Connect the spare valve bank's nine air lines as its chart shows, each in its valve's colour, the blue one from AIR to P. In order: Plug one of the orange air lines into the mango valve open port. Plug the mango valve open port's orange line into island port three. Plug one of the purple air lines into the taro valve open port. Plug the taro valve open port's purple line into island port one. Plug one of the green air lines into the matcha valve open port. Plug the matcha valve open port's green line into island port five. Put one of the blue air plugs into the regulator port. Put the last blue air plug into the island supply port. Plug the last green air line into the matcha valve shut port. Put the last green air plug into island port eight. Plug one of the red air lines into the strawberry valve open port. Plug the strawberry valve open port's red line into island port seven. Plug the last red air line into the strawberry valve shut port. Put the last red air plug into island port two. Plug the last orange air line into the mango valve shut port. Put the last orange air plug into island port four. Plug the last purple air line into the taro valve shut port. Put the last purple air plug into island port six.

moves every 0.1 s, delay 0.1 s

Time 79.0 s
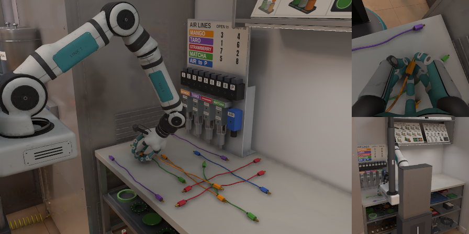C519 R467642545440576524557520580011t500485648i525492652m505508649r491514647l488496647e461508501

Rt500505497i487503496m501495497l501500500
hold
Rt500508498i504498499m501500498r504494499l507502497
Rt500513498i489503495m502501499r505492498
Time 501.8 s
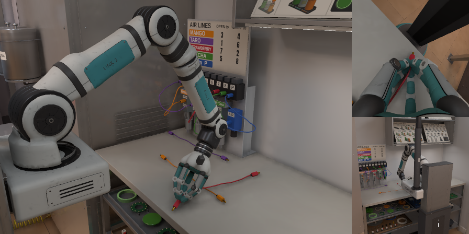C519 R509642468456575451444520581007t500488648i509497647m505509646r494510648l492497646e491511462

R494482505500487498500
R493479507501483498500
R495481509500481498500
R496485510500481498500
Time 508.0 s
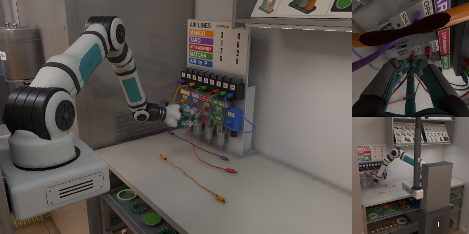C519 R525614576590526535542476412007t500488648i509497647m505508646r493510648l492497646e452518492

R505498501
R505498502
R503498501
hold
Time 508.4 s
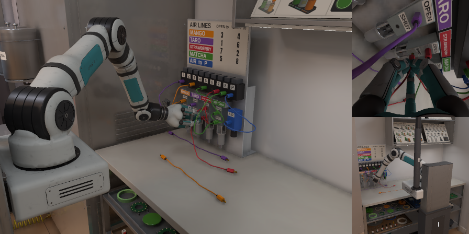C519 R527614577590526535542476412007t500488648i509497647m505508646r493510648l492497646e453519492

Rr505492495
Rr504493496
R502499500
R504499502500500500500
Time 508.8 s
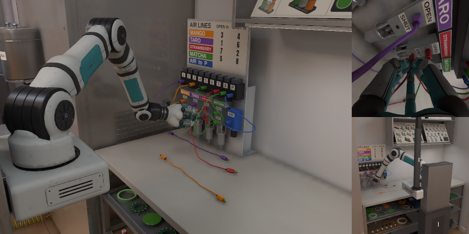C519 R527614578590526535542476412007t500488648i509497647m505508646r494510648l492497646e453519492

R506498503499501500500
R508498504499501501500r505491494
R508498505r507487491
R510498506500501501500m498495498l508503495
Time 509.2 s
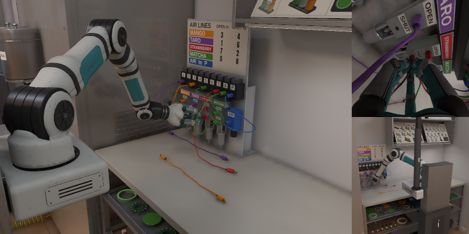C519 R528614579590527534541475412006t500488648i509497647m505509646r494510648l492497646e453520493

R511498506l512504493
R508499504l514506491
Ri491503495m497494497
R508498504i486504492
hold
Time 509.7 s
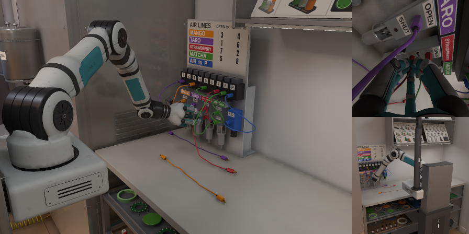C519 R529614580590528533540475412007t500488648i509498646m505509647r494510647l492498646e454521493

R507498503
R505499501
R502499499
R499499497i494502496l505502498
R497499496i489503494l508503496
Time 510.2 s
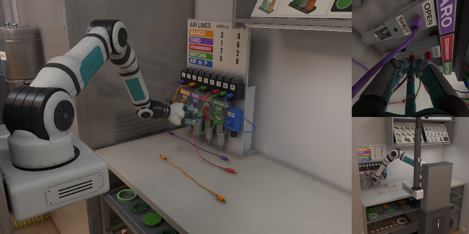C519 R529614579590528533540475412007t500488648i509497647m505509647r494510647l492497646e454520493

R497498496i485504490m497494497l508503496
Ri489503493l505502497
Rl504502498
Ri494502496
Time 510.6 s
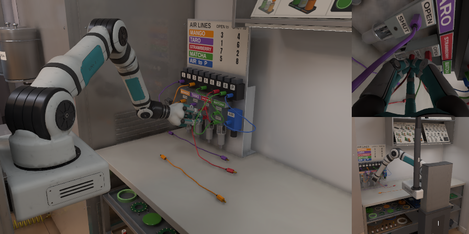C519 R529614579590528533540475412006t500488648i507498646m506508647r494510647l492497646e453519492

Rt500495499i508497501m505507501r497503500l492498501
R498499498t500489499r495506501
Rt500489499i508498500m505507501r495507501l492498501
Rt500488498i508498500m505507500r495507500l492498500
Rt500485499i508498500m505507500r495507500l492498500
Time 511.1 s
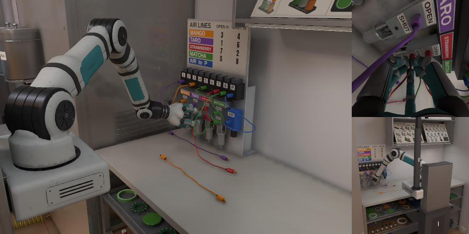C519 R528614578590528533540475412021t500479647i514495646m510514648r490514648l485495647e453519492

Rt500488500i508497499m505506500r495507500l492497500
Ri509497500m505506499r495507499l492497499
Ri510496501m506506499r495507499l491497499
Rt500499500i511496502m506507499r494507499l490497500
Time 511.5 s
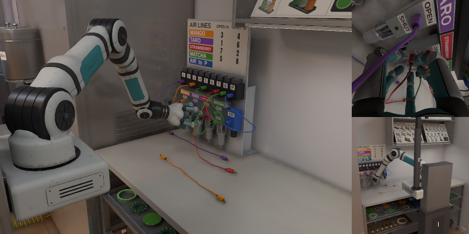C519 R528614578590528533540475412043t500464647i523492645m514521647r484522647l476492646e453519492

Ri508497501m506507501r495506500l491497501
Rr497504500
hold
hold
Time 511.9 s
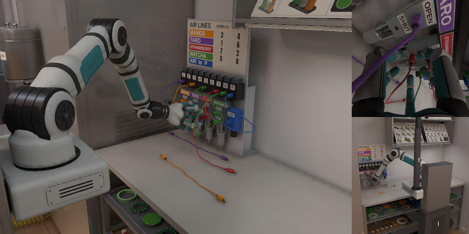C519 R528614578590528533540475412055t500463647i534489647m519528646r479529647l466489646e453519492

R493496496m502502500
R487494494
R484493493
R483494491
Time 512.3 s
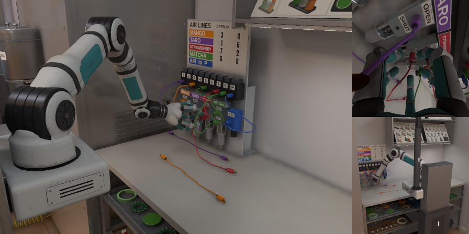C519 R525612577590528533540475412057t500463647i535489647m520530647r478530647l465489647e451516492

R477496486m501500500
R472498479
R469499476
R469499476
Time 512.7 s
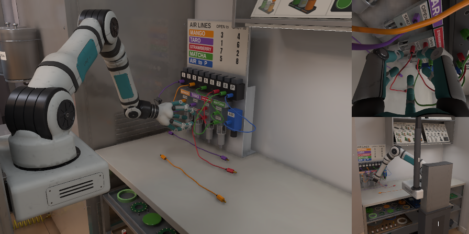C519 R516611572590528534541475412058t500463647i535489647m521530647r478530647l465489647e447512490

R469499476
R470499476
R474499480
R480499485
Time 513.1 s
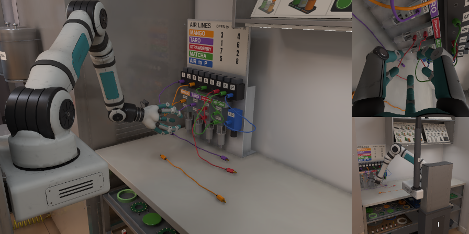C519 R502611562590528534541475412058t500463647i535489647m521530647r478530647l465489647e439506488

R490499491
hold
R500499499
hold
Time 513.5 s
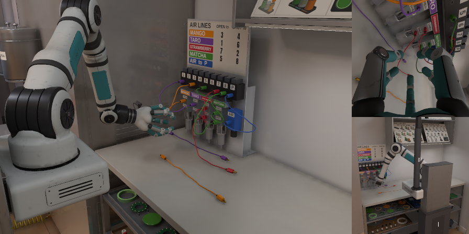C519 R497611558590528533541475412058t500463647i535489647m521530647r478530647l465489647e436505487

Rt500510500i491503500m494492500r506492500l488496500
Rt500511503i492503502m495493501r505493501l482494503
Rt500511503i492503501m495493502r505493502l482494502
Rt500512502i492503501m495493501r505493501l481494501
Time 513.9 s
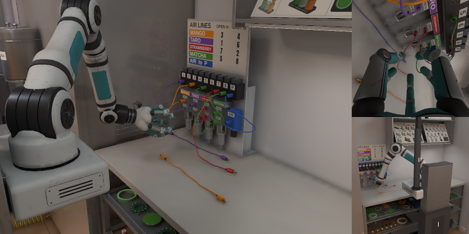C519 R497611558590528533540475412045t500471648i529490647m518525647r482525647l456486648e436505487

Rt500515498i492503501m495493500r505493500l482494499
Rt500515496i492503500m495493500r505493500l485495499
Rt500510497i491503499m495493500r505493500l489496499
Ri489503497m494492499r506492499l492498500
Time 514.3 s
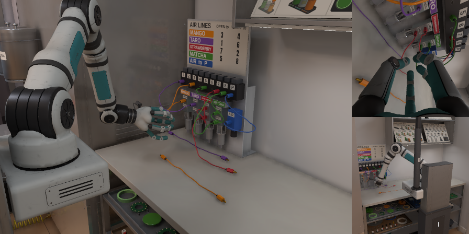C519 R497611558590528533540475412021t500488648i521493649m513518649r487518648l434478648e436505487

Ri489503497m493490497r507491497l494498500
Ri489503496m493490495r507490495l494498500
Rl494498500
Rl494498499
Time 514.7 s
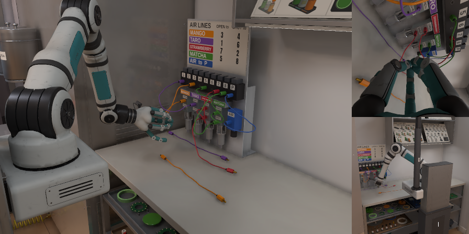C519 R497611558590528533540475412003t500492647i512496648m506508647r493508647l424475648e436505487

Rr504497498l494498499
R500499497500501501500l494498499
R501500491502505503500
R503501484504510507500
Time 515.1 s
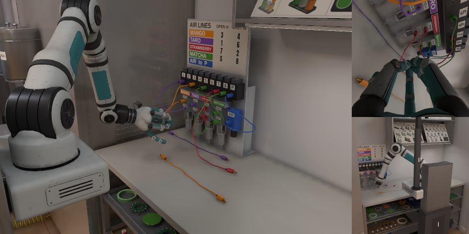C519 R497612558590529533540475412001t500492647i512496648m506507646r493505646l416473647e436505487

R505503476507517511500
R507504470510522514500
R508505468511524514500
R508504468511525514500
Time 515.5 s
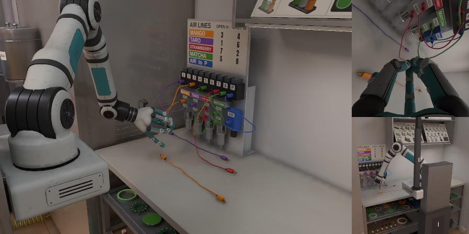C519 R499614548590540515521490403001t500492647i512496648m506507646r493505646l414472647e437502485

R507504470511525514500
R507503470511525513500
R507504471511526512500
R507504471511526512500
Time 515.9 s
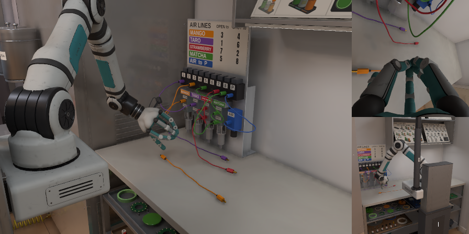C519 R502616534581557491484507401001t500492647i512496648m506507646r493505646l414472647e441497481

R507504472512526511500
R508504472512526511500
R508504473511526510500
R508504474511527509500
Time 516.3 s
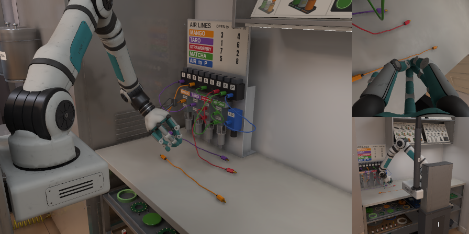C519 R505619522563573474446518418001t500492647i512496648m506507646r493505646l414472647e448494476

R509504478511527509500
R512504480511527508500
R514506482511527507500
R515507485511527507500
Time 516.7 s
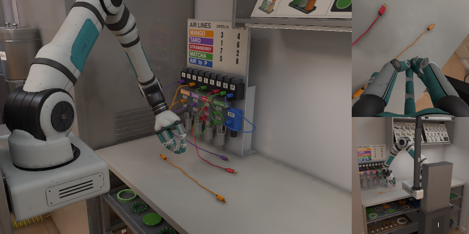C519 R508622512540585466416520450001t500492647i512496648m506507646r493505646l414472647e456492471

R518507488512527507500
R521508491512527506500
R523509494512527505500
R525510497512527504500
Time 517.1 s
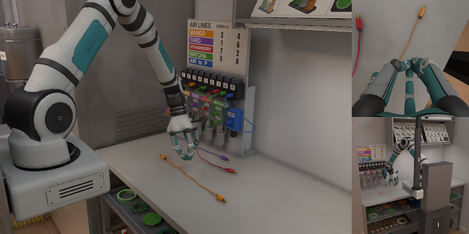C519 R516626507517594470402516492001t500492647i512496648m506507646r493505646l414472647e466493467

R528510500512527504500
R529511501512527504500
R527511502511524503500
R524509502510521503500
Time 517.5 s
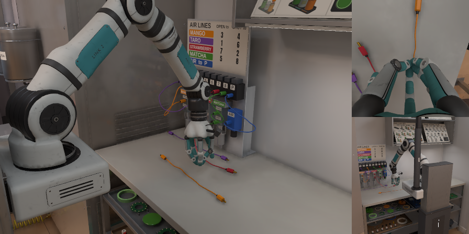C519 R527631508501599484407507535001t500492647i512496648m506507646r493505646l414472647e477498464

R518507501508516502500
R513505500506512501500
R507502499
R502500499501502500500
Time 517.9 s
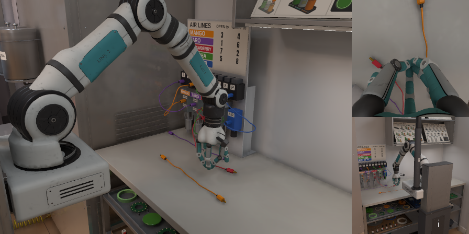C519 R536635509495600496419498558001t500492647i512496648m506507646r493505646l414472647e483502462

hold
hold
R504502502
R509506505
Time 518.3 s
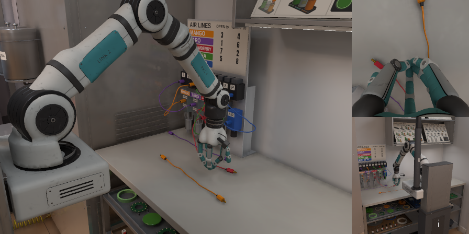C519 R536635510495600497420498559001t500492647i512496648m506507646r493505646l414472647e484502462

R511508506
R510508506
R506510503
R501512500
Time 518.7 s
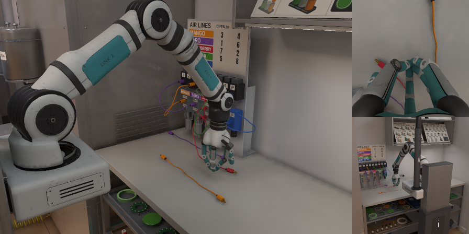C519 R541639513495600497420498559001t500492647i512496648m506507646r493505646l414472647e487508464

R500512499
R498511498
R492507493
R486501489
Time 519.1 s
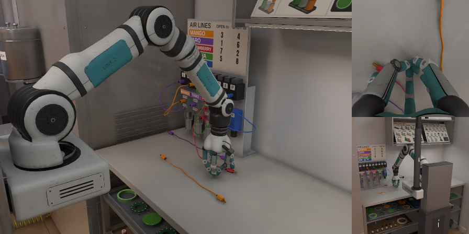C519 R541644513495600497420498559001t500492647i512496648m506507646r493505646l414472647e488511465

R483498487
R482499486
R482499486
R483499487
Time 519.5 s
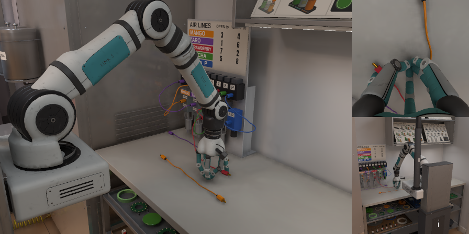C519 R534645508495600497420498559001t500492647i512496648m506507646r493505646l414472647e486507464

R483499487
R484497487
R491488492
R498478498
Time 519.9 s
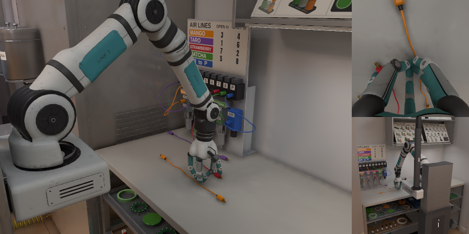C519 R527645503495600497420498559001t500492647i512496648m506507646r493505646l414472647e483502462

R502474500
R502476500
R501485500
R500494499
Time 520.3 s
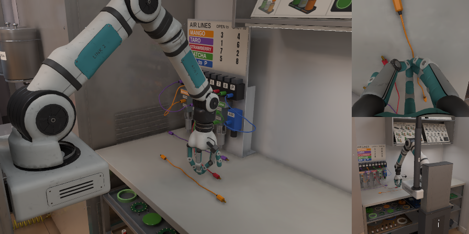C519 R527635503495600497420498559001t500492647i512496648m506507646r493505646l414472647e479496459

hold
hold
R503499501501493500500t500496497i517495506m501503494r499505495l479493487
R507499503501485500500t500487487i569478502m507510489r494512489l481494489
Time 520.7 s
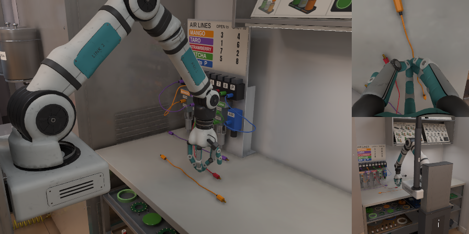C519 R527634503495600497420498559001t500492647i512496648m506507646r493505646l414472647e479495458

R511499506502478500500t500488487i598469481
R513498507502472500500t500490491m507511495r493512496l487496490
R514498508502469499500i537488481m503505496r497505497
R514498508502468499500t500499498i511496492
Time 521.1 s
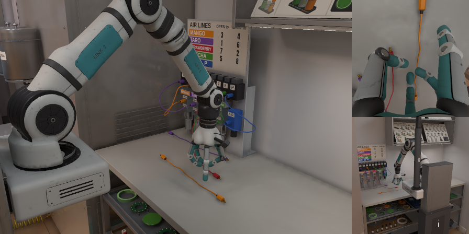C519 R532633506496600498403497525027t500479633i604466637m513517635r487517635l391465633e481498460

R514498508502468499500t500499499i506498494
R514498507502469499500
R513498507501472499500
R511498506501475499500
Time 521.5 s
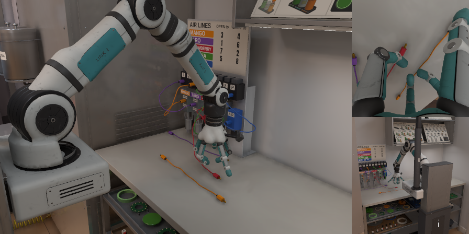C519 R537633510498600499401498483028t500478632i609465633m513518632r487518633l387464629e483500461

R508499504501481499500
R506498503501487499500i504499496
R503499501500493500500
R500499500500497500500
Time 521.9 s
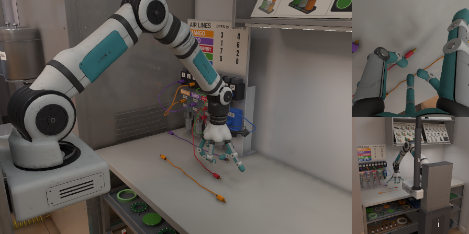C519 R542633512499600499411499454029t500478632i609465633m513518632r487518633l387464629e484503462

hold
hold
R500514498
R500529498
